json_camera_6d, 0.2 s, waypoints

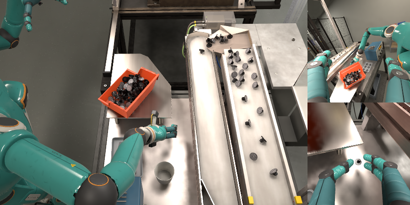R 54 101 1099, 49 -7 87, 87 9 -48, 23, tips 0 -21 146, 12 19 147, -12 20 147. L -366 -301 959, 57 70 -43, -77 64 1, 126, tips 0 75 145, 12 -74 147, -12 -74 147. Camera 1016, -2 -58 -82
{"right": {"position": [0.054, 0.101, 1.099], "rotation": [0.043, -0.994, -0.099, 0.873, 0.086, -0.480], "gripper": 0.023, "thumb": [0.000, -0.021, 0.146], "index": [0.012, 0.019, 0.147], "middle": [-0.012, 0.020, 0.147]}, "left": {"position": [-0.366, -0.301, 0.959], "rotation": [-0.280, -0.320, -0.905, -0.771, 0.637, 0.013], "gripper": 0.126, "thumb": [0.000, 0.075, 0.145], "index": [0.012, -0.074, 0.147], "middle": [-0.012, -0.074, 0.147]}}

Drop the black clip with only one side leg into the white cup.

{"right": {"position": [0.060, 0.103, 1.121], "rotation": [0.029, -0.995, -0.094, 0.883, 0.069, -0.464], "gripper": 0.023, "thumb": [0.000, -0.021, 0.146], "index": [0.012, 0.019, 0.147], "middle": [-0.012, 0.020, 0.148]}, "left": {"position": [-0.366, -0.302, 0.958], "rotation": [-0.281, -0.321, -0.905, -0.770, 0.638, 0.013], "gripper": 0.126, "thumb": [0.000, 0.075, 0.145], "index": [0.012, -0.074, 0.147], "middle": [-0.012, -0.074, 0.147]}}
